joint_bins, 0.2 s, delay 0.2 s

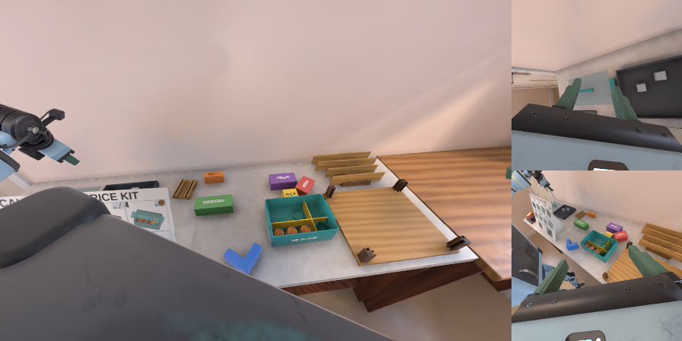R joints 47 72 -11 111 -53 76 -40, 391 -295 1244, 23 83 -50, 97 -26 0, 110. L joints 134 110 -111 94 -127 78 -16, 282 788 1092, 27 52 -81, 6 -85 -53, 56. Torso joints 514. Base. Camera 93 30 1445, 68 26 -68, 36 -93 0

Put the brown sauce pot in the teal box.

127 128 127 127 128 128 127 255 127 133 134 106 129 127 100 130 129 128 128 128
